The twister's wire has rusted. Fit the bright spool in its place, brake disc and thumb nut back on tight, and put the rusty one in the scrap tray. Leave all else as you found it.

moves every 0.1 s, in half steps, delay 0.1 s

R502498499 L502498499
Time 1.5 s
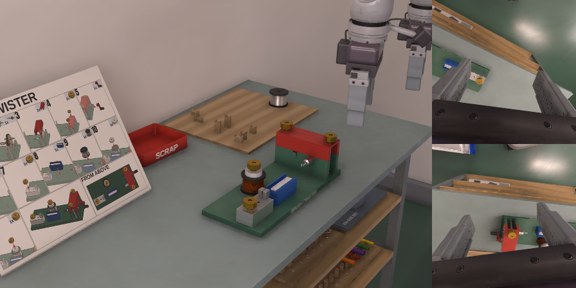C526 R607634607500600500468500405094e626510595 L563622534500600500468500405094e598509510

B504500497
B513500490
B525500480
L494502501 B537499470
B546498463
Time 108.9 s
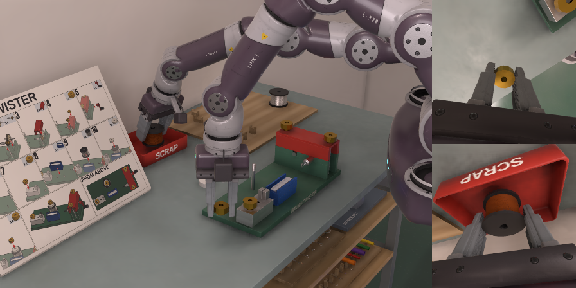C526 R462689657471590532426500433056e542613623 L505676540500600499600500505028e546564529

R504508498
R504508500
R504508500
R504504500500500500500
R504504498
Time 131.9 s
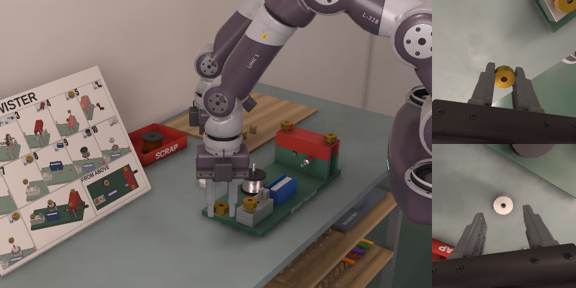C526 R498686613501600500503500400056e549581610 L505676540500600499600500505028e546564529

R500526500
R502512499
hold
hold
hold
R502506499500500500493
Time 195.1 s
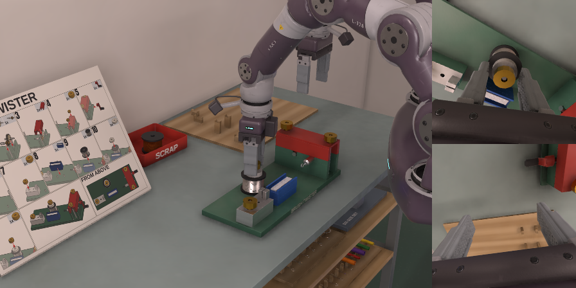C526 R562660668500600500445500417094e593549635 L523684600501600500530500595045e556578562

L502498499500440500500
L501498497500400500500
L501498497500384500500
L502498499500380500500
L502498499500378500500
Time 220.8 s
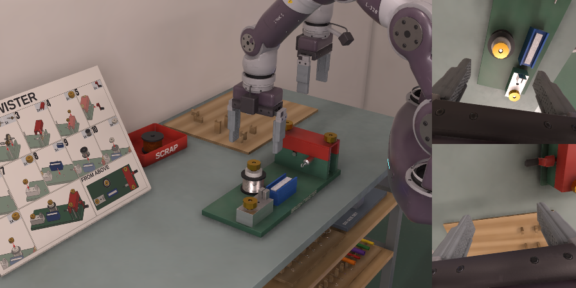C526 R562660668500600500445500417094e593549635 L523666594500600500585500448094e560565554

L503474432499522498500
L504478431499522498500
L504484431499522498500
L503488429498522501500
L503490428498522501500
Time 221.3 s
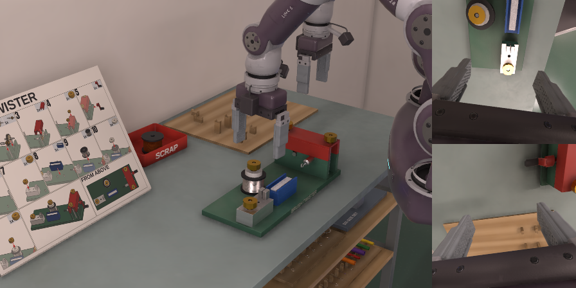C526 R562660668500600500445500417094e593549635 L524660577500600501572501431094e563557542

L504492427498522501500
L504494427497522499500
L503496428497522499500
L500496427500520500500
L500496427500520500500
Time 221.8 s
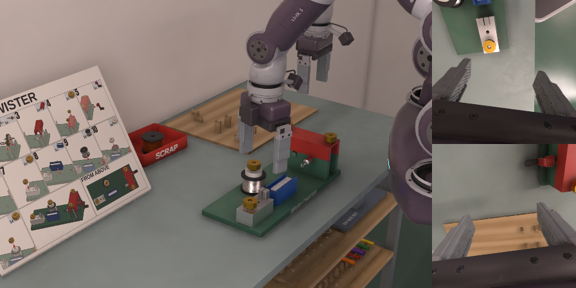C526 R562660668500600500445500417094e592549635 L524659558500600500557500418094e566552532

L501496433498520501500
L501498448498516501500
L502498468497510499500
L503500483
hold
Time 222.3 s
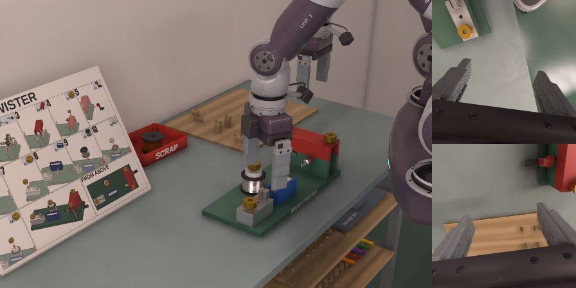C526 R562660668500600500445500417094e592549635 L525658543500600501543501410094e568550525

hold
L502498499
hold
hold
hold
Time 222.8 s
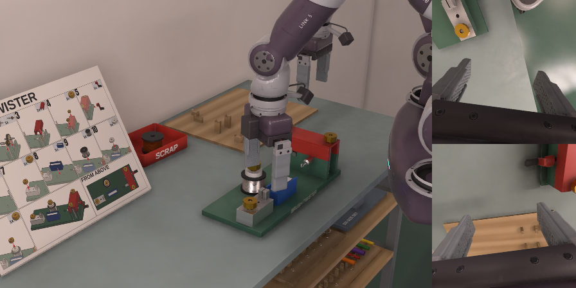C526 R562660668500600500445500417094e592549635 L525658543500600500543500410094e568550525

hold
hold
hold
hold
hold
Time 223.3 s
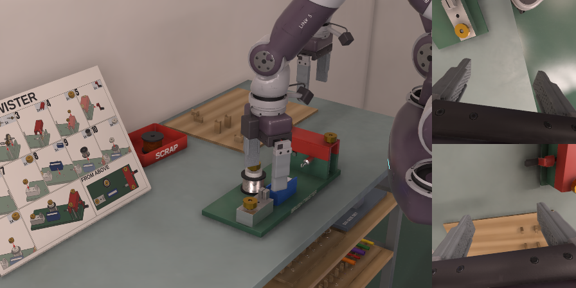C526 R562660668500600500445500417094e592549635 L525658543500600500543500410094e568550525

done
